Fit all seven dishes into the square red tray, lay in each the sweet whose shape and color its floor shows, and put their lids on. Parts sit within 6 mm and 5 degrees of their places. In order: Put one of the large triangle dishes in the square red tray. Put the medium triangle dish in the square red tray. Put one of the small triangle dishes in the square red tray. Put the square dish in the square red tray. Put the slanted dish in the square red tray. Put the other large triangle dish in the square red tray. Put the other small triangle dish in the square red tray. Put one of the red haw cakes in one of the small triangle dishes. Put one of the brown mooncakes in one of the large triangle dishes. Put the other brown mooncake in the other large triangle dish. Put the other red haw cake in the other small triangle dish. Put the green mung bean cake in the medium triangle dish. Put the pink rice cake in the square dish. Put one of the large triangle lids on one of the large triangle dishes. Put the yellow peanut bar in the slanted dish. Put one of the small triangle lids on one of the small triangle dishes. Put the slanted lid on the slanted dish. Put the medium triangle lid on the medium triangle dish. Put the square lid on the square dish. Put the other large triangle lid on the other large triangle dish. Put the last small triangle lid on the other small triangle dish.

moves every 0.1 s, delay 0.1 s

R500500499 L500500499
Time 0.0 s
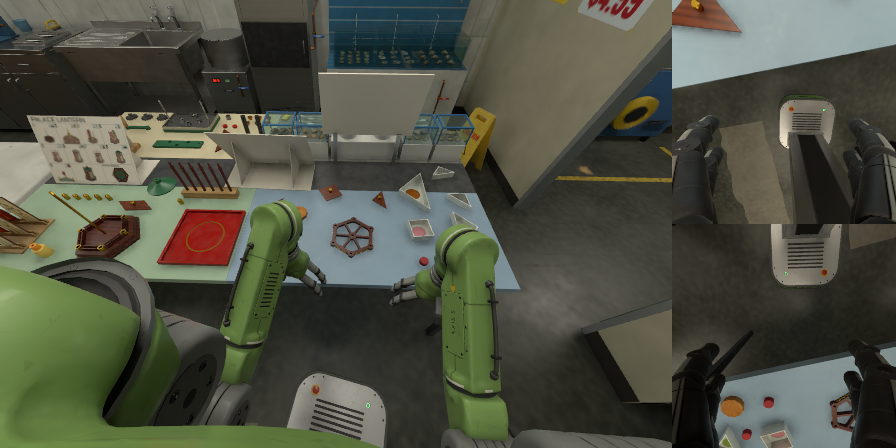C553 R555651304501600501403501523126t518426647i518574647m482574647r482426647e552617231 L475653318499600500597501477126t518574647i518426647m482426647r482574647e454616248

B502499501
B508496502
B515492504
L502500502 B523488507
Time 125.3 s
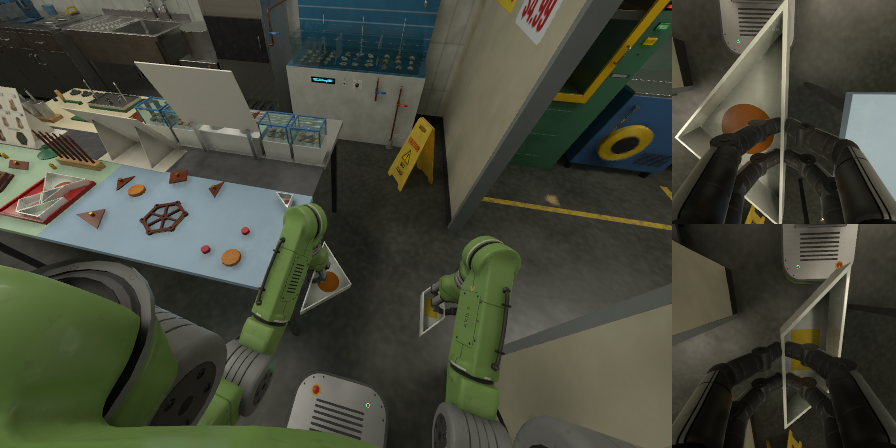C553 R574666308502600500403501524000t518493645i518506645m482506645r482494645e554629237 L483667328501600499403501524000t519505645i518493646m482493645r482506645e459629261

B500501500
B500503500
Lt500473482i500543462m500540468r500464476 B500507500
B501510500
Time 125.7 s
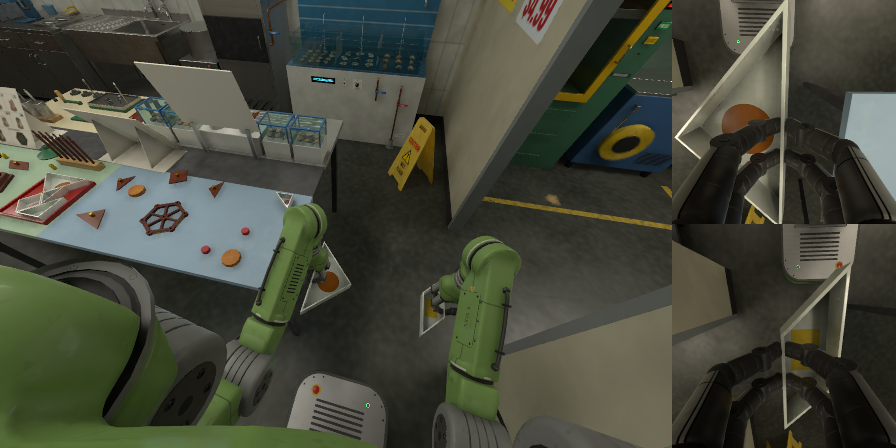C553 R574666308501600500403501524000t518493645i518506645m482506645r482494645e553629237 L483667328500600499403501524000t519505645i518493646m482493645r482506645e458629261

B501513500
B502516500
B502519500
B502522500
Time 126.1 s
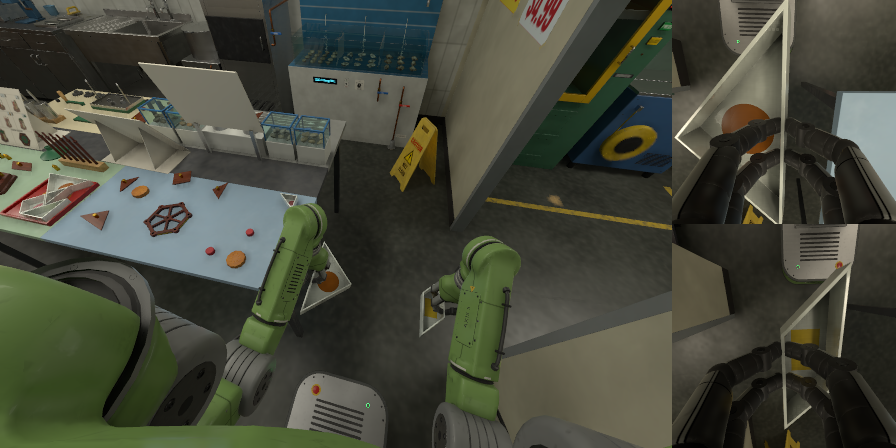C553 R574666308501600500403501524000t518493645i518506645m482506645r482494645e554629237 L483667328500600499403501524000t519506645i518493646m482493645r482506645e458629261

B502525500
B503527500
B503530500
B503533500
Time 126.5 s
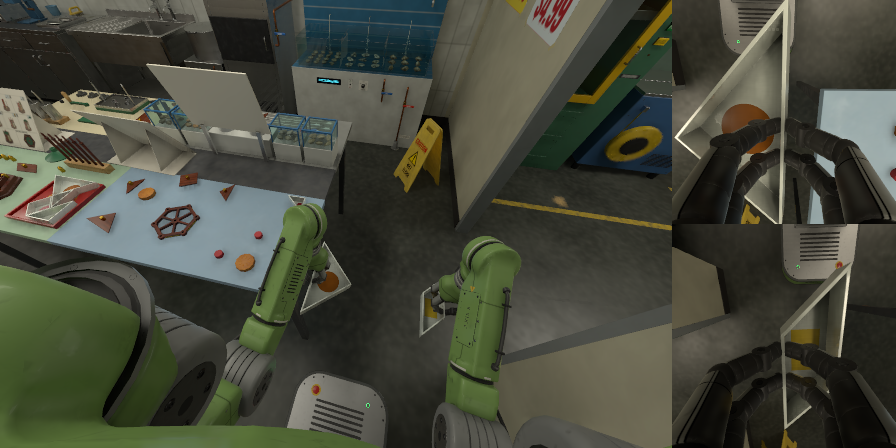C553 R574666308502600500403501524000t518493645i518506645m482506645r482494645e554629237 L483667328501600499403501524000t519506645i518493646m482493645r482506645e458629261

B504536500
B504539500
B504541500
B504544500
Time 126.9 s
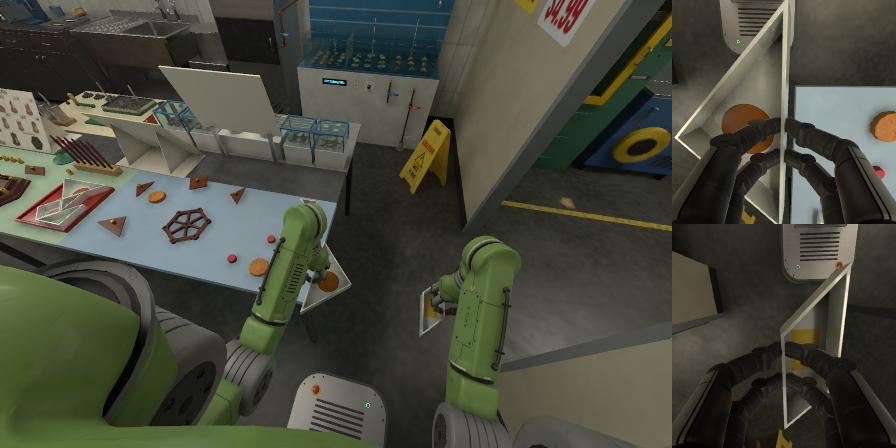C553 R574666308501600500403501524000t518493645i518506645m482506645r482494645e553629237 L483667328500600499403501524000t519506645i518493646m482493645r482506645e458629261

B505546500
B505549500
B505550500
B505553500
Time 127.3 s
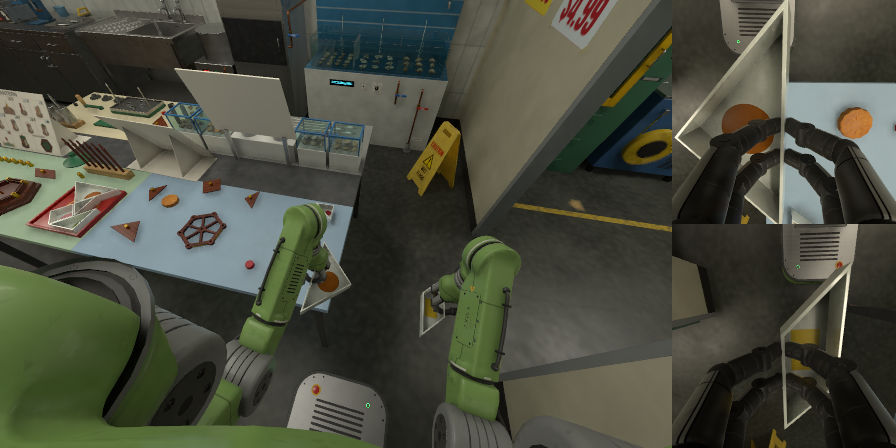C553 R574666308502600500403501524000t518493645i518506645m482506645r482494645e554629237 L483667328501600499403501524000t519506645i518493646m482493645r482506645e458629261

B505555500
B505557500
B505558500
B506560500
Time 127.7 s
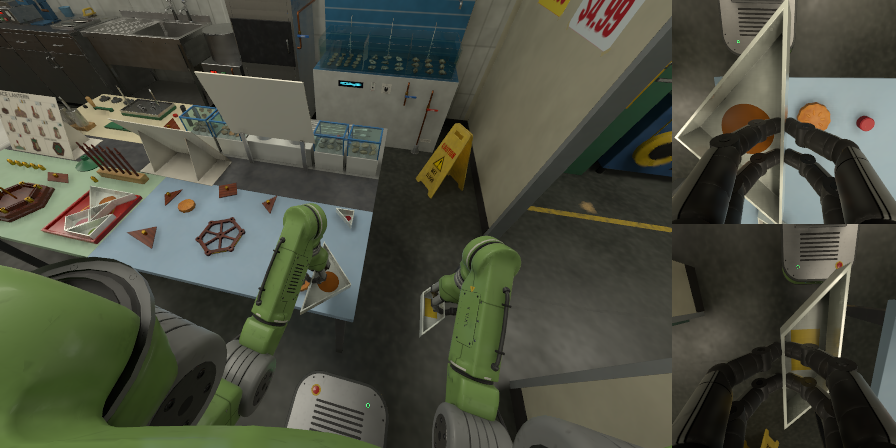C553 R574666308502600500403501524000t518493645i518506645m482506645r482494645e554629237 L483667328501600499403501524000t519506645i518493646m482493645r482506645e458629261

B506562500
B506564500
B506565500
B507567500
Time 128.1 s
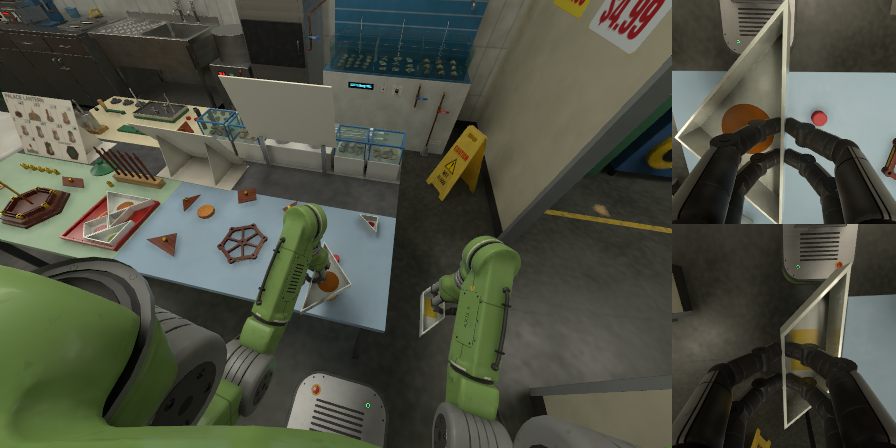C553 R574666308502600500403501524000t518493645i518506645m482506645r482494645e554629237 L483667328501600499403501524000t519506645i518493646m482493645r482506645e458629261

B507568500
B507569500
B507570500
B507571500
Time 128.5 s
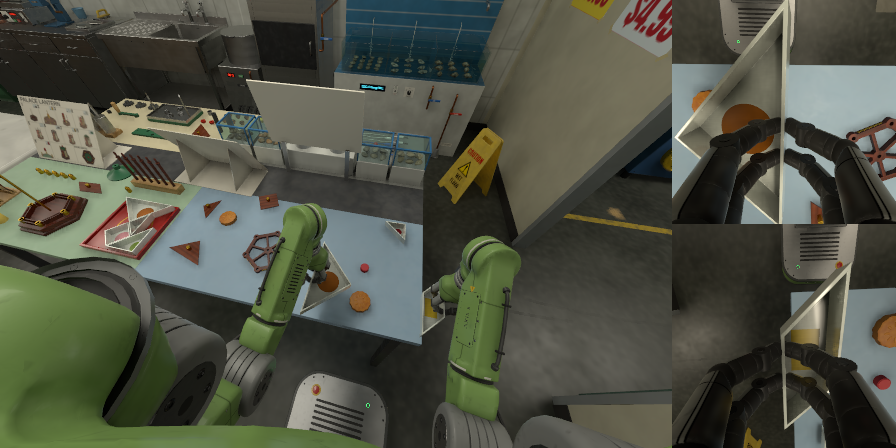C553 R574666308502600500403501524000t518493645i518506645m482506645r482494645e554629237 L483667328501600499403501524000t519506645i518493646m482493645r482506645e458629261

B507571500
B507572500
B507572500
B507573500
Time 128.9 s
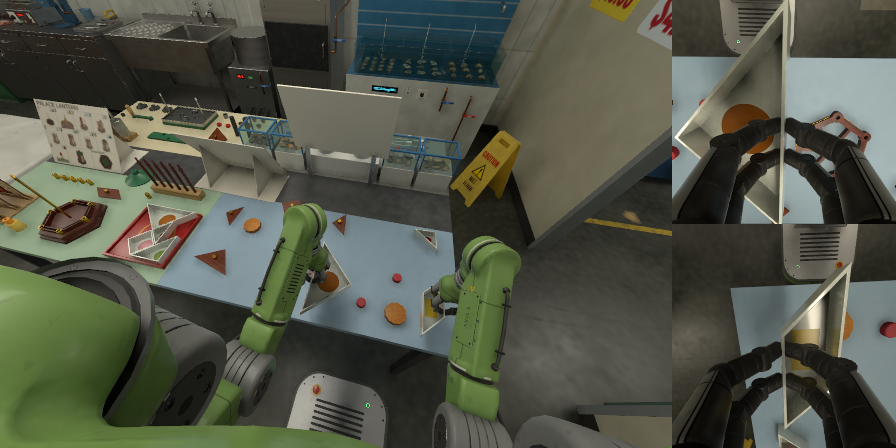C553 R574666308502600500403501524000t518493645i518506645m482506645r482494645e554629237 L483667328501600499403501524000t519506645i518493646m482493645r482506645e458629261

B507573500
B507574500
B507574500
B507573500
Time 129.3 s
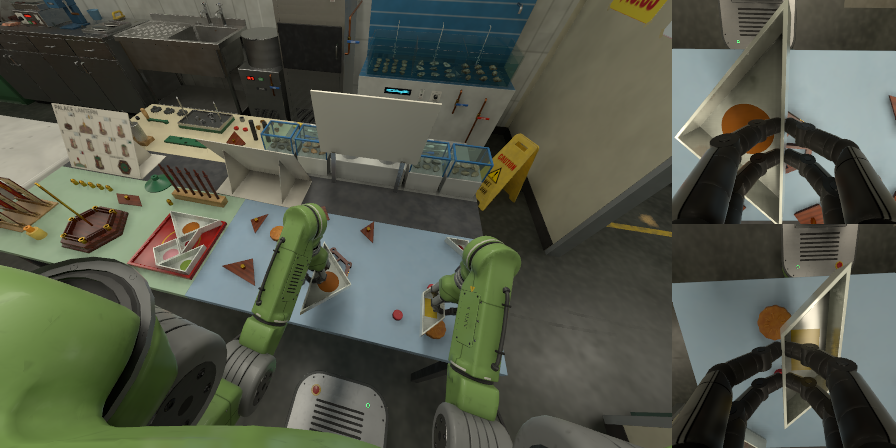C553 R574666308502600500403501524000t518493645i518506645m482506645r482494645e554629237 L483667328501600499403501524000t519506645i518493646m482493645r482506645e458629261

Rt500526484m500460468r500540469 B507572500
B507573500
B507572500
B507571500
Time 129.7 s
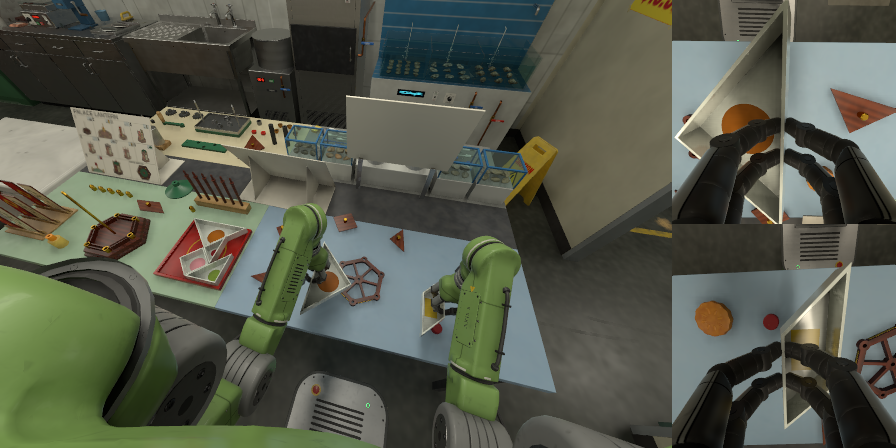C553 R574666307502600500403502524000t518493645i518506645m482506645r482494645e554629237 L483667328501600499403501524000t519506645i518493646m482493645r482506645e458629260

B507570500
B506569500
B506568500
B506567500
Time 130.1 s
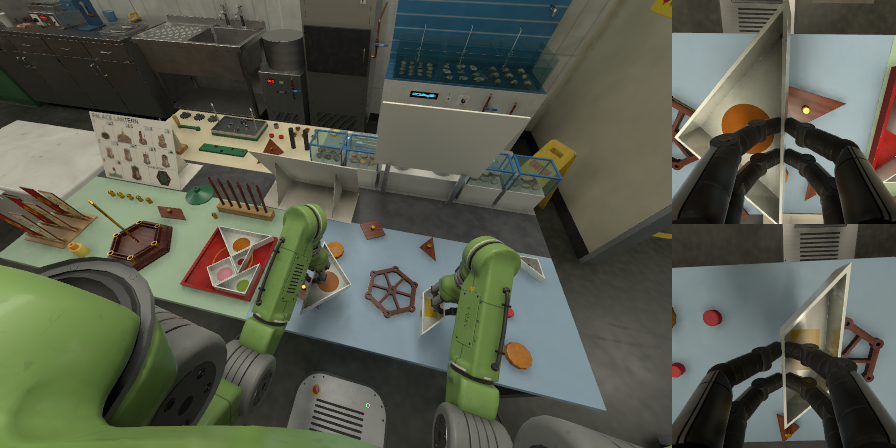C553 R575666307502600500403502524000t518493645i518506645m482506645r482494645e557629235 L483667328501600499403501524000t519506645i518493646m482493645r482506645e462629259

B507566500
B507565500
B506563500
B505561500
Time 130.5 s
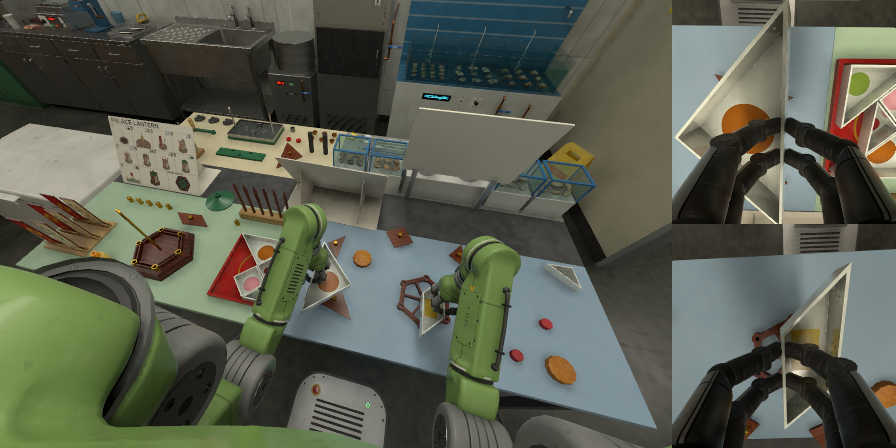C553 R575666308502600500403502524000t518493645i518506645m482506645r482494645e554629237 L483667328501600499403501524000t519506645i518493646m482493645r482506645e459629260

B506559500
B506558500
B505556500
B505554500
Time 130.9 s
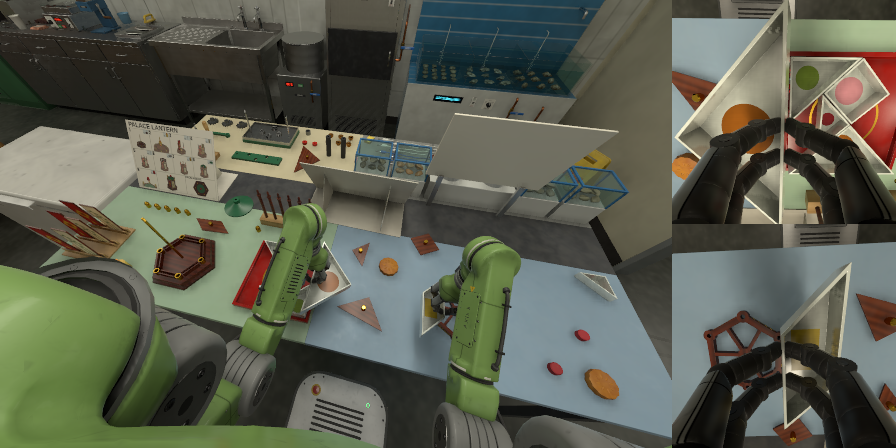C553 R575666307502600500403502524000t518493645i518506645m482506645r482494645e554629237 L483667328501600499403501524000t519506645i518493646m482493645r482506645e459629260

B505552500
B505549500
B504547500
B504544500
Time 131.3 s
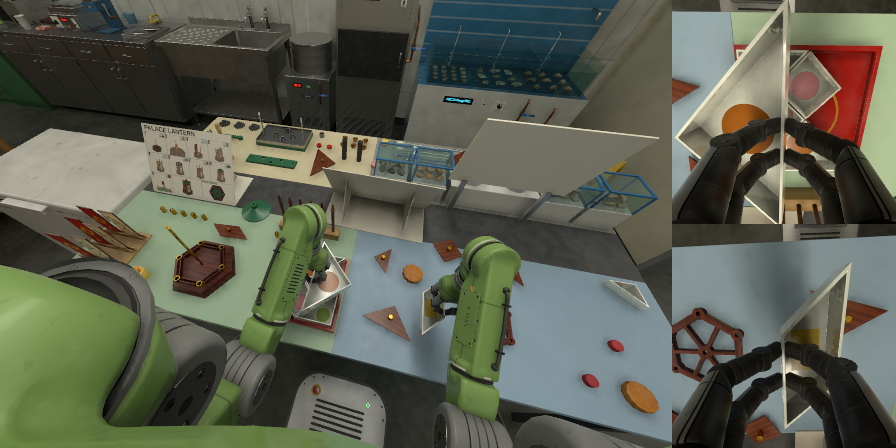C553 R575665307502600500403502524000t518493645i518506645m482506645r482494645e554629237 L483667328501600499403501524000t519506645i518493646m482493645r482506645e459629260

B504542500
B504539500
B504537500
B504534500
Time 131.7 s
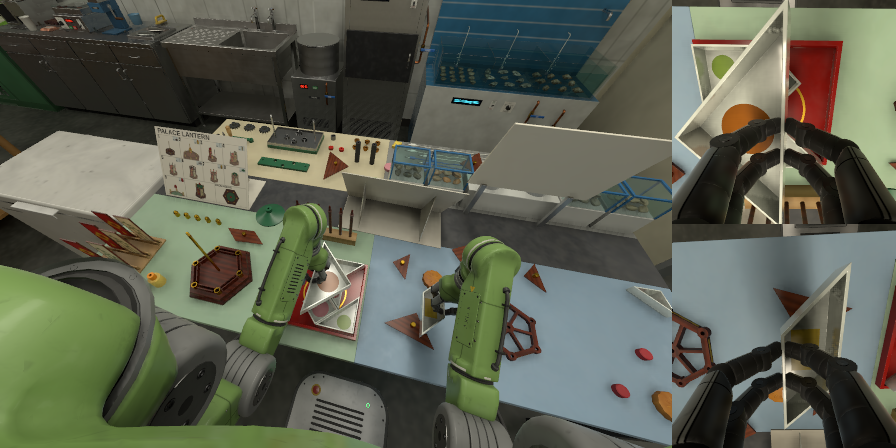C553 R575665307502600500403502524000t518493645i518506645m482506645r482494645e554629237 L483667328501600499403501524000t519506645i518493646m482493645r482506645e459629260

B503532500
B503529500
B502526500
B502523500
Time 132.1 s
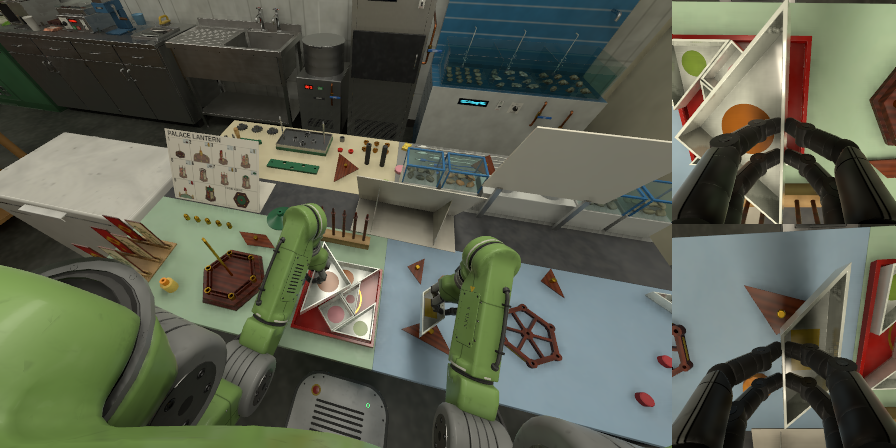C553 R575665307502600500403502524000t518493645i518506645m482506645r482494645e554629236 L483667328501600499403501524000t519506645i518493646m482493645r482506645e459629260

B502520500
B502517500
B501514500
B501511500
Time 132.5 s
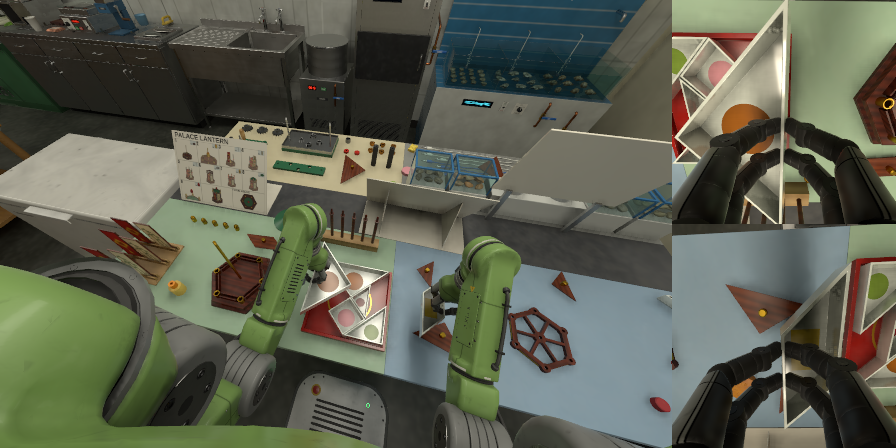C553 R575666307502600500403502524000t518493645i518506645m482506645r482494645e554629237 L483667328501600499403501524000t519506645i518493646m482493645r482506645e459629260

B501507500
B501504500
hold
hold
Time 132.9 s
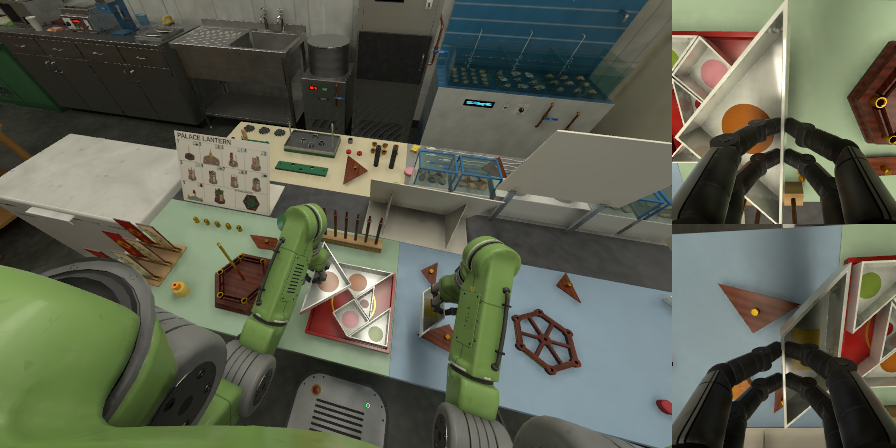C553 R575665307502600500403502524000t518493645i518506645m482506645r482494645e555629237 L483667328501600499403501524000t519506645i518493646m482493645r482506645e459629260

hold
hold
hold
hold
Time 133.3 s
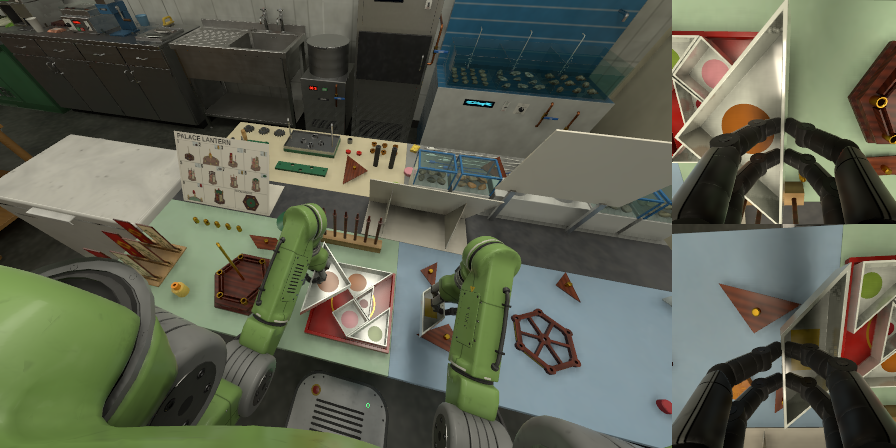C553 R574666308502600500403501524000t518493645i518506645m482506645r482494645e554629237 L483667328501600499403501524000t519506645i518493646m482493645r482506645e458629261

L499502498500500499500
L500506498
L501512498500499498500e499505497
L502516497499499497500e498507496
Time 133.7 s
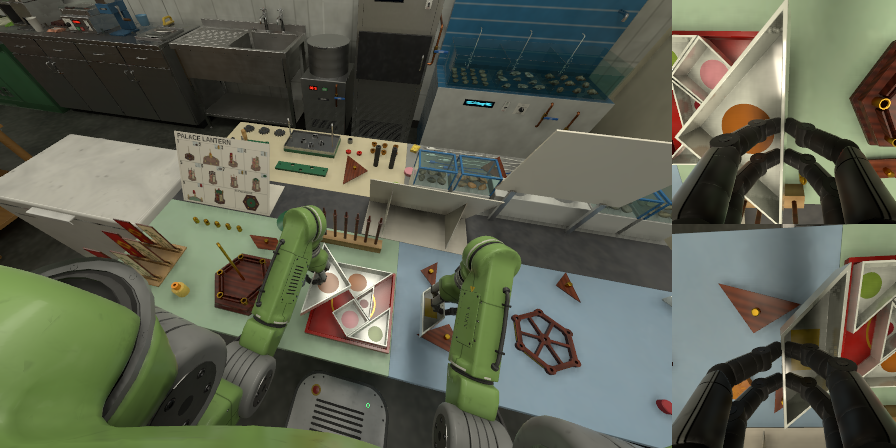C553 R574666308502600500403502524000t518493645i518506645m482506645r482494645e554629237 L483670328502600499403502523000t519506645i518493646m482493645r482506646e458630260

L502519497499499496500
L502520497500499496500
L501519497500499496500
L501518496500500496500
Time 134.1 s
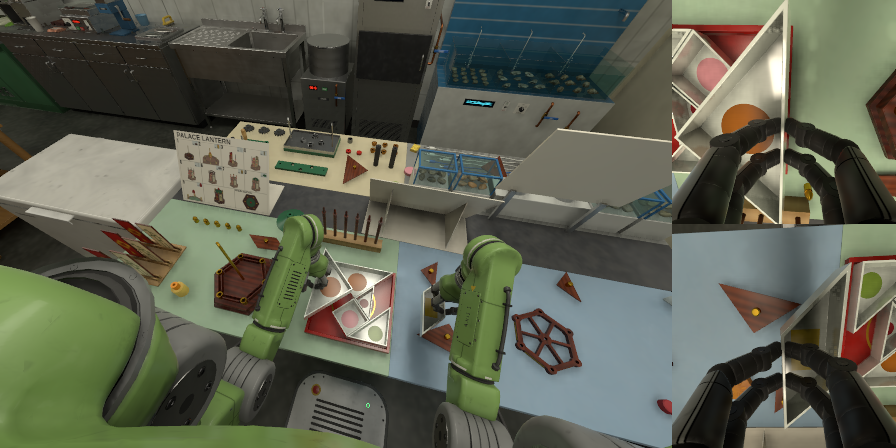C553 R574665307502600500403502524000t518493645i518506645m482506645r482494645e554629237 L484678327507600498403507522000t519506645i518493646m482493645r482506646e457635258

L501514497500500497500
L501509498500500498500
L501503498
L500500499
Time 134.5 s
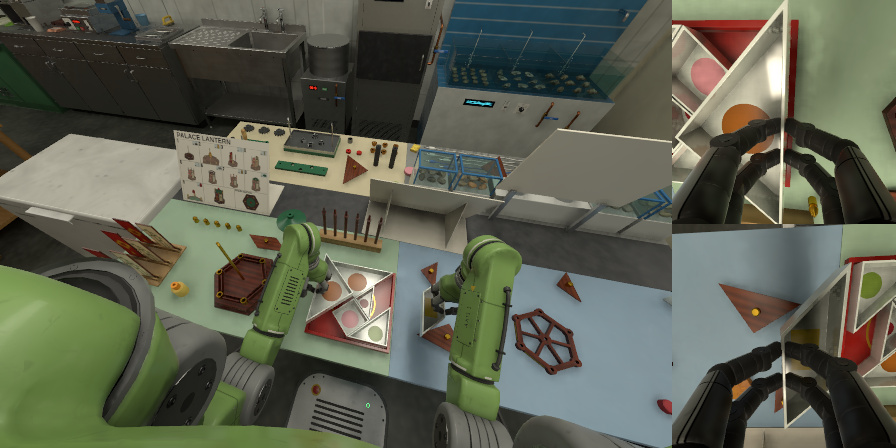C553 R574665308502600500403502524000t518493645i518506645m482506645r482494645e554629237 L485682326510600498403510522000t519506645i518493646m482493645r482506646e457637257

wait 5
L499499499
hold
hold
hold
L501499499500499498500
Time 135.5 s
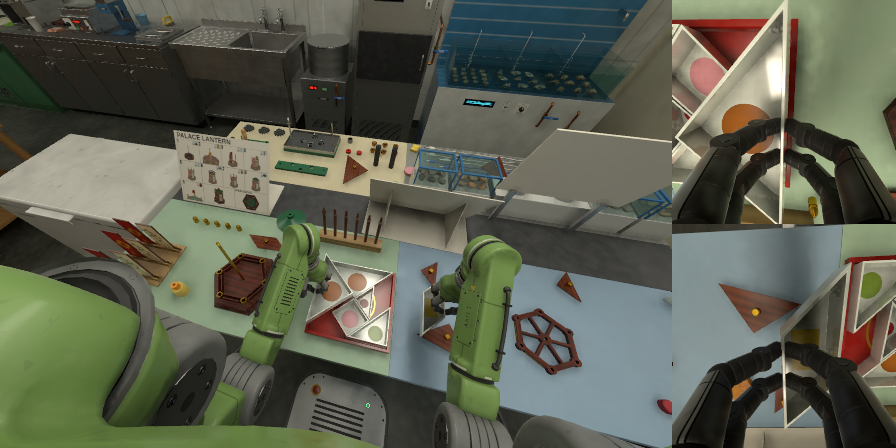C553 R574665308502600500403502524000t518493645i518506645m482506645r482494645e554629237 L485683326510600498403510522000t519506645i518493646m482493645r482506646e457637256

L502500499499499497500
L501503499499500496500
L501506499
L500508499
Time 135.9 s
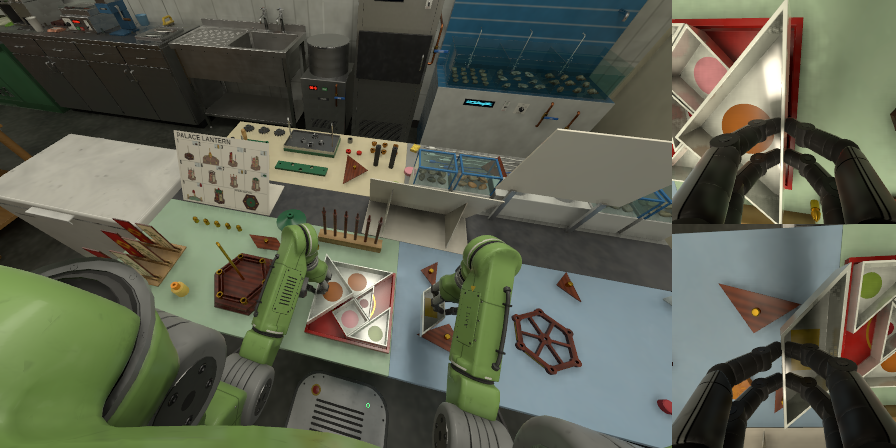C553 R574665308502600500403502524000t518493645i518506645m482506645r482494645e554629237 L486684326514599497403514521000t519506645i518493646m482493645r482506646e457638256

L500510499
L500510499
L500510499
L500510499
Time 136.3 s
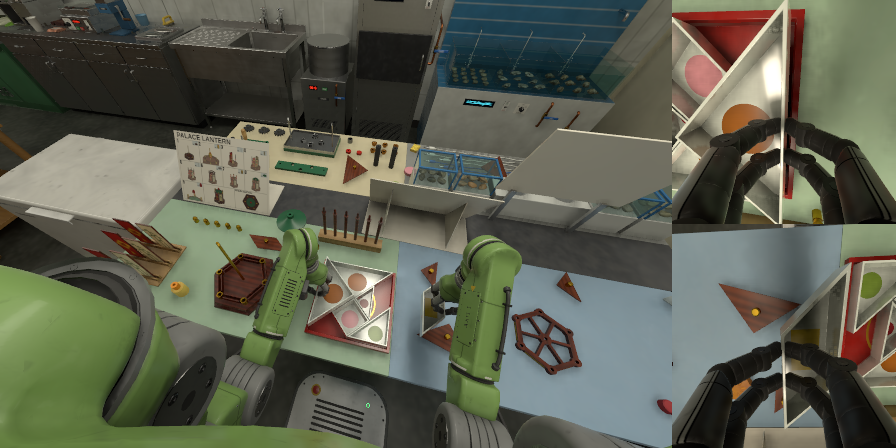C553 R574665308502600500403502524000t518493645i518506645m482506645r482494645e554629237 L486689326513599497403514522000t519506645i518493646m482493645r482506646e457639256

L499510499
L499508499
L499507499
L500505499
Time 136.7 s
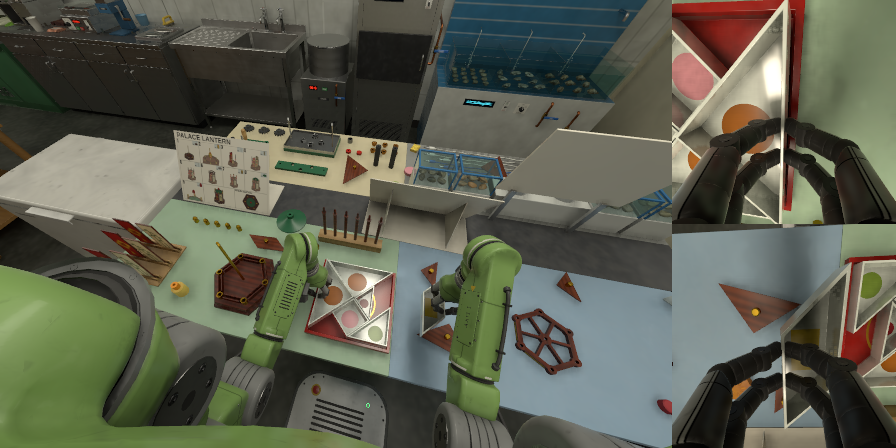C553 R574665308502600500403502524000t518493645i518506645m482506645r482494645e554629237 L486693326514599497403514521000t519506645i518493646m482493645r482506646e456640255

L500503499
hold
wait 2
L499500499t500485492i500526484m500523487r500480490
Lt500499500i500501500m500501500r500499500
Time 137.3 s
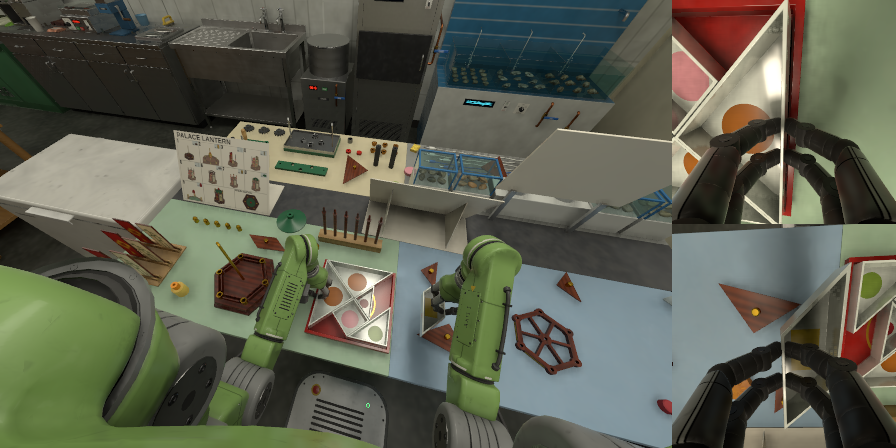C553 R574665308502600500403502524000t518493645i518506645m482506645r482494645e554629237 L486695326514599497403514522000t519506645i518493646m482493645r482506646e456641255

L500499499t500501500i500499500m500499500r500501500
Lt500501500i500499500m500499500r500501500
Lt500502499i500499499m500499499r500501499
Lt500502499i500499499m500499499r500502499
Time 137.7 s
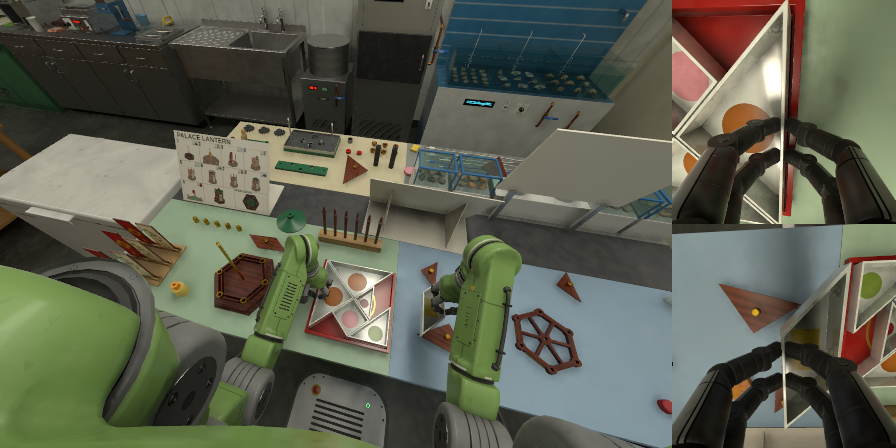C553 R574665308502600500403502524000t518493645i518506645m482506645r482494645e554629237 L486695326514599497403514522002t519509646i518490647m482490646r482508646e456641255

Lt500507500i500494500m500494500r500507500
Li500494500r500508500
Lr500506501
Lt500502501
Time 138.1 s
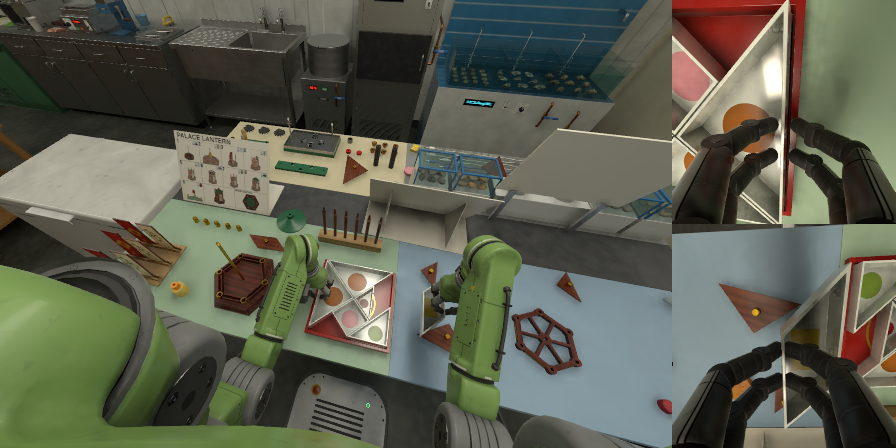C553 R574665308502600500403501524000t518493645i518506645m482506645r482494645e554629237 L486695326514599497403514522014t519515646i518485646m482485646r482515646e456641255

hold
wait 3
R497500500 L499497499
R494501502 L499494499
R489503505e499498501 L500489499
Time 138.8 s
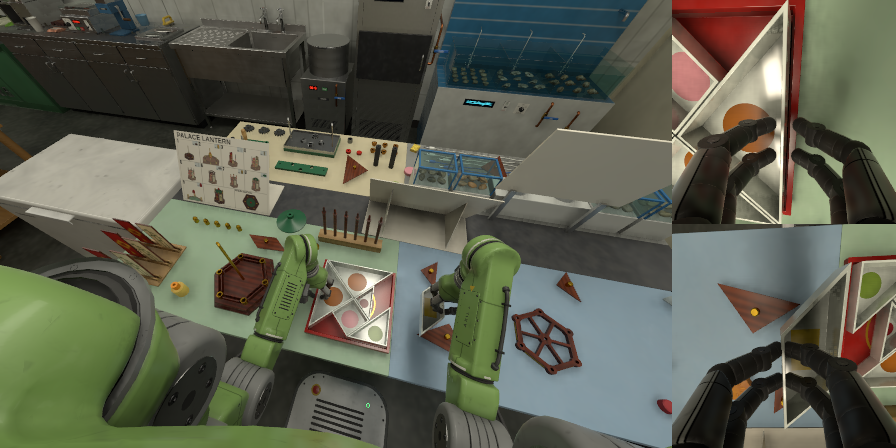C553 R573665308502600500403502524000t518493645i518506645m482506645r482494645e554629237 L485694326514599497403514521016t519516647i518484646m482484646r482516647e456641255

R485504507e499498502 L500485499
R481505509500500501500e499498503 L499482499e500496501
R478506510 L497481498e500497501
R477506511501500501500e499500505 L496479498e500498501
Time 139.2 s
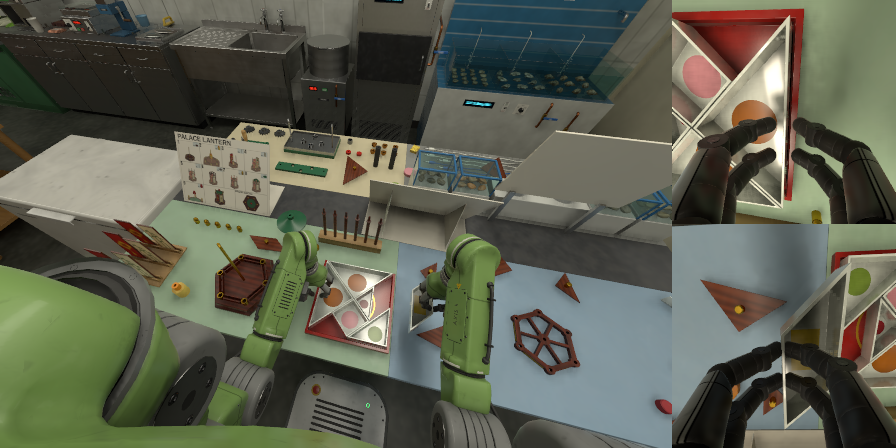C553 R567669311501600500403501524000t518493645i518506645m482506645r482494645e554630238 L485689326514599497403514522016t519516647i518484646m482484646r482516647e456640255

R477507511 L493480496
R478507511 L489480494500500501500
R478507511 L486479492500500503500
R478507510500500502500 L485479492501501504500
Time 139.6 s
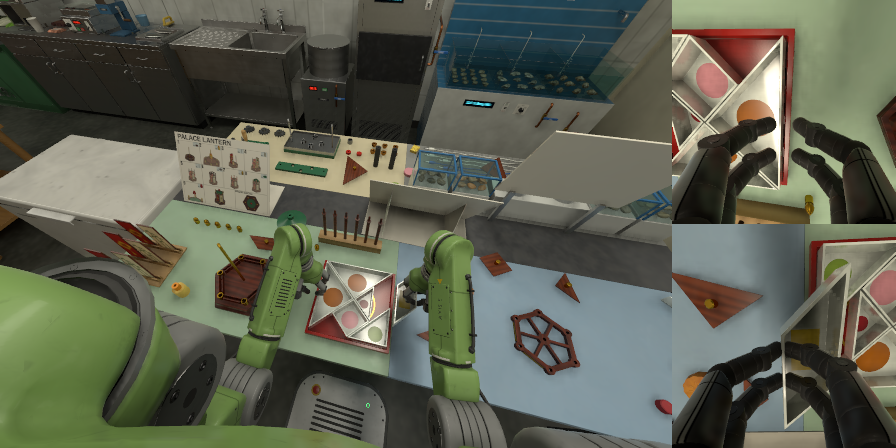C553 R557673317501600500403501524000t518493645i518506645m482506645r482494645e553632242 L481679324512599498403513522016t519516647i518484646m482484646r482516647e456637254

R478507510 L483480492501501504500
R481507510 L482481491500501504500
R484507508 L481482490500500504500
R488508506 L481482490501500504500
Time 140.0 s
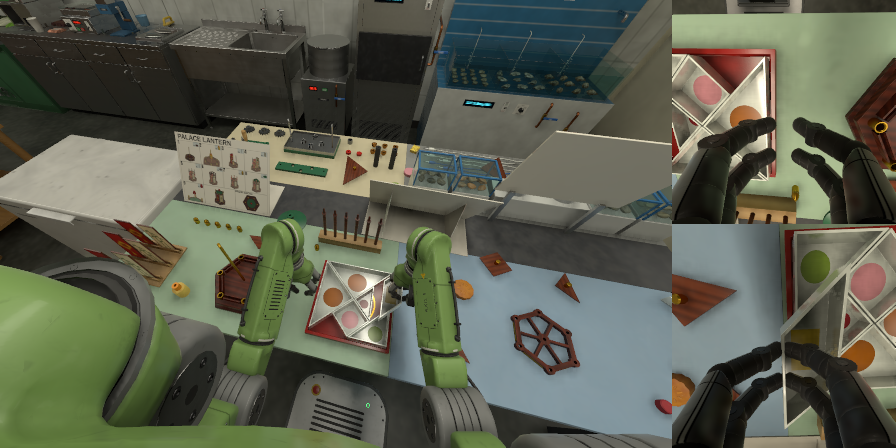C553 R549676322500600500403500524000t518493645i518506645m482506645r482494645e552634246 L473671321507600499403507523016t519516647i518484646m482484646r482516647e455632250

R490509504 L482482491501500503500
R493510502 L484484491500501503500
R495510501 L486486492500501503500
R497507501 L490490494
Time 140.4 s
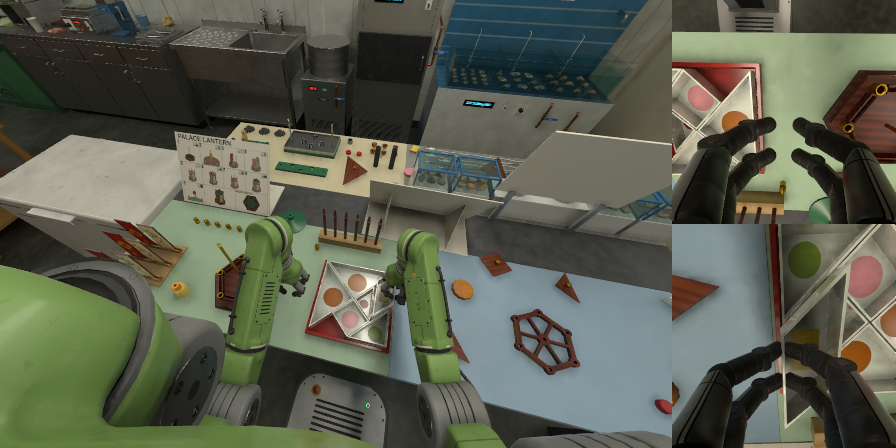C553 R545681323500600500403500524000t518493645i518506645m482506645r482494645e552636247 L466664318503600500403503524016t519516647i518484646m482484646r482516647e455627246

R498504500 L494493496500500502500
R499502500
L499498498
R500499499501500500500
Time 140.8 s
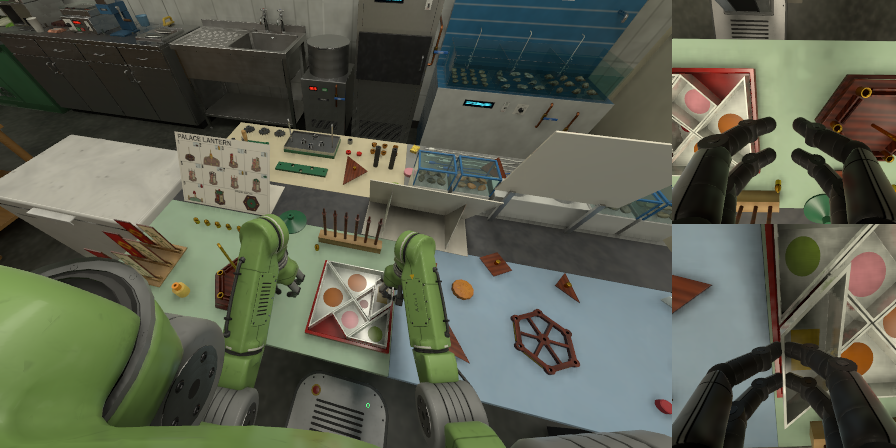C553 R545683324499600500403499524000t518493645i518506645m482506645r482494645e551636247 L465663317501600500403501524016t519516647i518484646m482484646r482516647e455626245

hold
L500500499
hold
hold
R500498499e500501500 Le500496499
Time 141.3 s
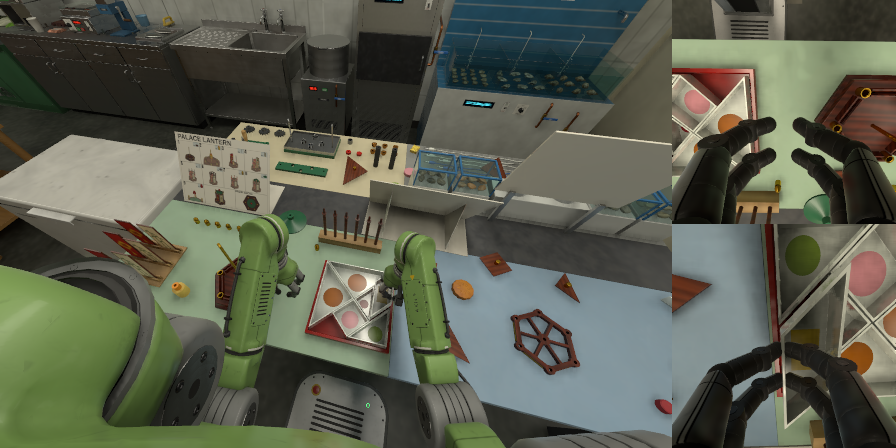C553 R545683324500600501403499524000t518493645i518506645m482506645r482494645e551637247 L465663317501600500403501524016t519516647i518484646m482484646r482516647e455626245

R499497500
hold
hold
hold
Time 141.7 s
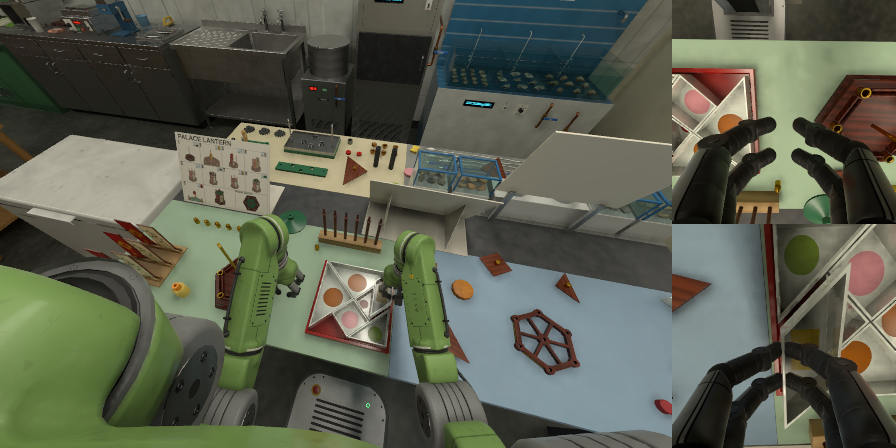C553 R544682324500600501403499524000t518493645i518506645m482506645r482494645e551637247 L465663317501600500403501523016t519516647i518484646m482484646r482516647e455625245

R502500499500499502500
R503502499500499503500
R503505499501499503500
R501508499
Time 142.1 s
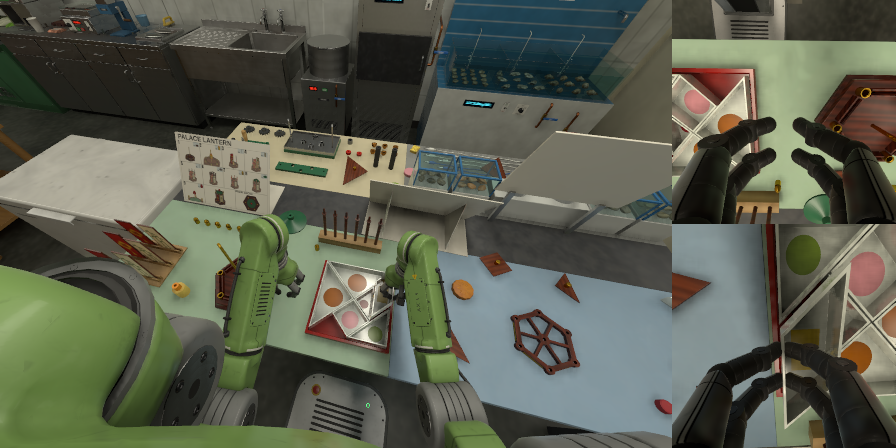C553 R545684324496600501403496523000t518493645i518506645m482506645r482494645e552637247 L465663317501600500403501524016t519516647i518484646m482484646r482516647e455625245

R501510499
R500511499
R500511499
R500510499
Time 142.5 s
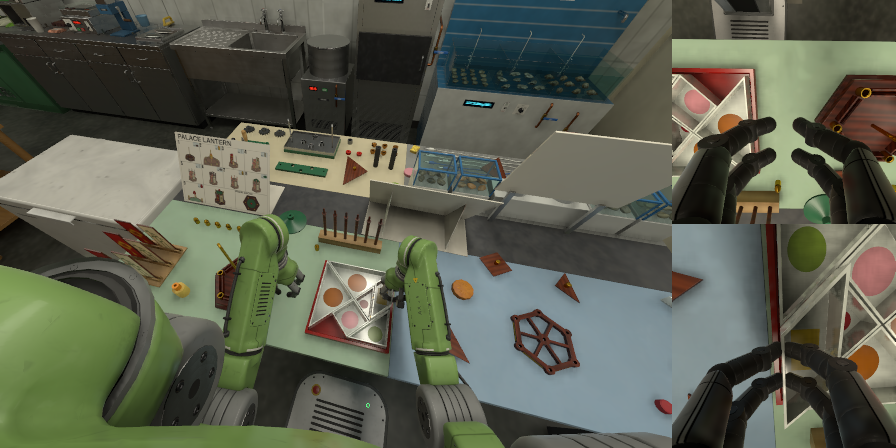C553 R545688324496600501403496522000t518493645i518506645m482506645r482494645e552639246 L465663317501600500403501524016t519516647i518484646m482484646r482516647e455625245

R500510498
R500510499
R500508499
R500505499
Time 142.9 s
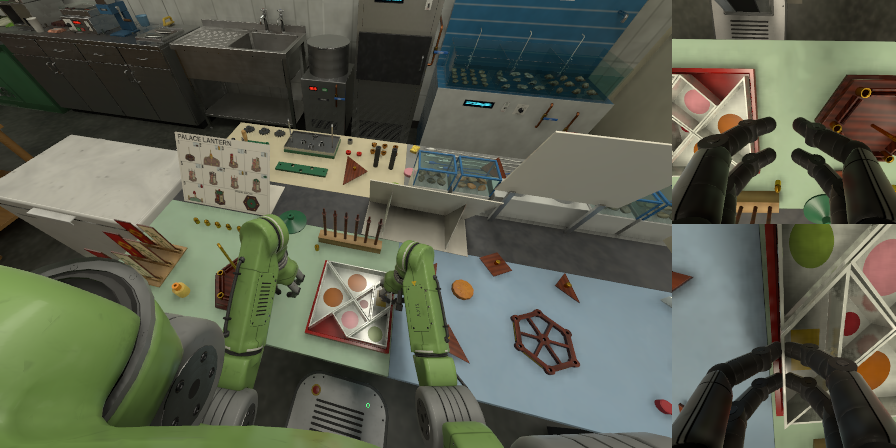C553 R545693324496600501403496522000t518493645i518506645m482506645r482494645e552640246 L465663317501600500403501524016t519516647i518484646m482484646r482516647e455625245

hold
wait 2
R500499499t500514494i500476486m500477487r500523488
Rt500501500i500499500m500499500r500501500
Rt500499500i500501500m500501500r500499500
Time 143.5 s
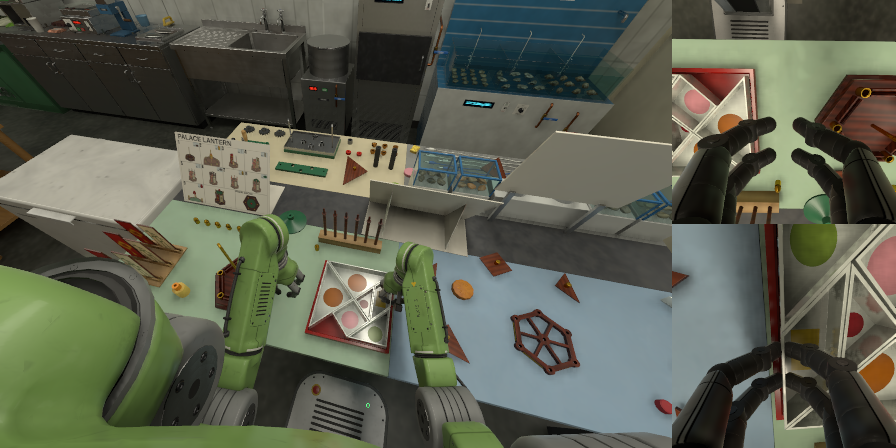C553 R545694324496600501403496522000t518492646i518507646m482507646r482492646e552641246 L465663317501600500403501524016t519516647i518484646m482484646r482516647e455625245

Rt500499500i500501500m500501500r500499500
Rt500499499i500501499m500501499r500499499
Rt500498499i500502499m500502499r500498499
Rt500495500i500506500m500506500r500495500
Rt500494500r500495500
Rt500497501r500496501
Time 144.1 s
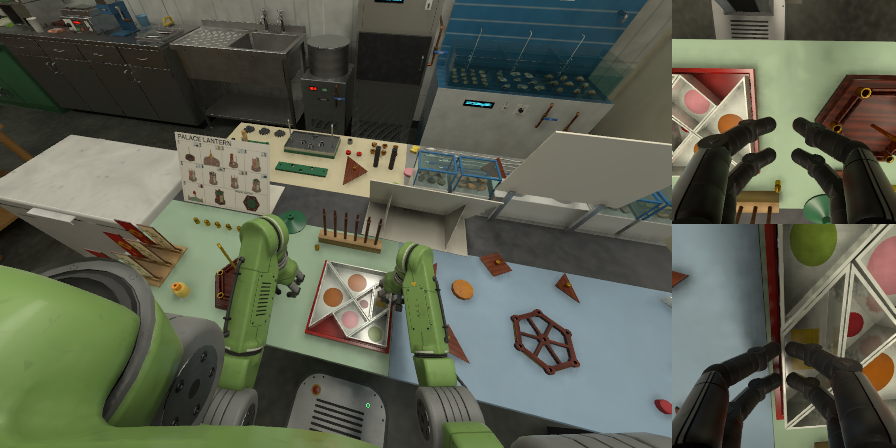C553 R545694324496600501403496522008t518488646i518511646m482512646r482488646e552640246 L465663317501600500403501524016t519516647i518484646m482484646r482516647e455625245

hold
Rt500500501
Ri500501500
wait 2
R500495499e500506502
R500490499e500503502 Le500503501
